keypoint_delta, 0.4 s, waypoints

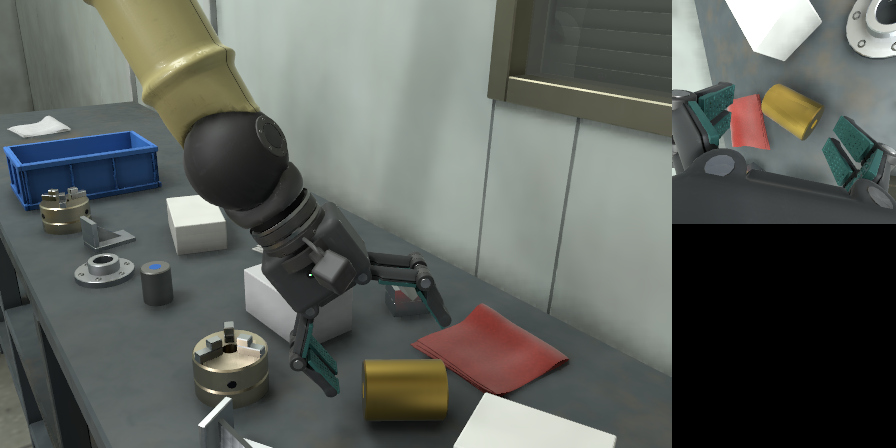R 52 333 511, 58 82 3, -81 58 -6, 112. Camera 1219, 0 37 93, 100 -1 0

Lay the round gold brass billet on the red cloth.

R511494499489522499477502499
